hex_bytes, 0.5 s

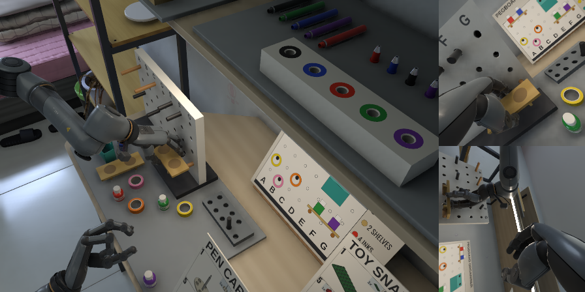R -195 741 423, 97 1 23, -14 -77 63, 27, tips 17 25 123, 26 69 125, 6 68 125, -13 40 67. L -166 814 717, 4 100 4, -85 5 -52, 50, tips 18 -42 122, 29 -109 122, 6 -108 124, -13 -40 66. Camera 921, 0 73 69, 100 0 0

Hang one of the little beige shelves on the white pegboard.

800800800800800800B908008008008008008008008008008008008007FC7F17F280080080075D7ED87F82C8017C37E98007CF7F6800800800
